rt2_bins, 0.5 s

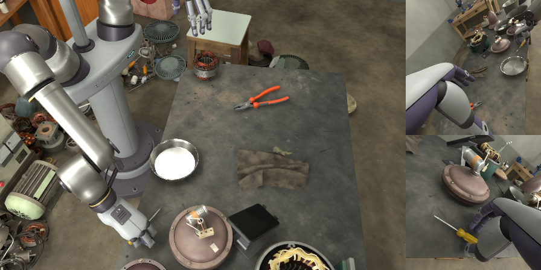R 585 -533 17, 0 3 -100, 98 -18 0, 30, tips 16 28 136, 25 75 138, 5 74 138, -11 30 88. L 465 -11 321, 0 0 -100, -87 49 0, 106, tips 17 12 136, 28 -115 137, 5 -116 138, -18 -116 134. Camera 876 -725 833, -28 54 -79, 90 44 -1

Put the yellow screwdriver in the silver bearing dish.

0 128 128 128 128 128 128 206 128 132 128 128 123 128 128 123 128 128 128 128 128 128 128 128 128 128 0 128 128 128 128 128 128 128 128 128 128 128 128
